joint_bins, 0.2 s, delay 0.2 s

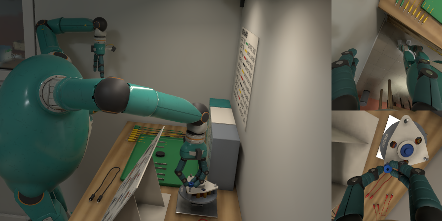R joints 94 100 -96 103 -77 71 -159, 406 -467 118, 0 0 -100, 100 -2 0, 12, tips 0 -15 144, 12 14 146, -12 15 146. L joints 85 123 -49 132 -55 96 -53, 253 375 299, 0 0 -100, 0 -100 0, 126, tips 0 75 145, 12 -74 147, -12 -74 147. Torso joints 470. Base. Camera -51 -1385 691, 34 89 -31, 94 -34 7

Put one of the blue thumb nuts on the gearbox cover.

126 128 127 129 125 124 126 0 128 128 128 128 128 128 128 128 128 129 128 129 128 128 128 128 255 128 128 128 128 128 128 128 128 128 127 128 128 128
